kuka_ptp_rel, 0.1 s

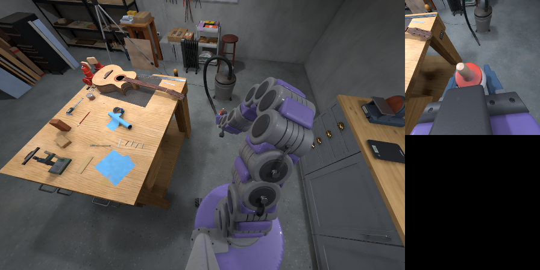R joints 2 12 13 35 2 -16 -28, 609 -36 1157, 77 -4 -64, -5 -100 0, 53. Torso joints 316. Base. Head -4 58. Camera 44 127 1851, 53 -3 -85, -7 -100 0

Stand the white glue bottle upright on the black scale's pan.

PTP_REL {A1 -0.22, A2 0.01, A3 -0.04, A4 -0.02, A5 0.24, A6 -0.01, A7 0.01}
GRIP(47.9)
SET_base({forward 0.8, left -12.5, turn_left -1.26})
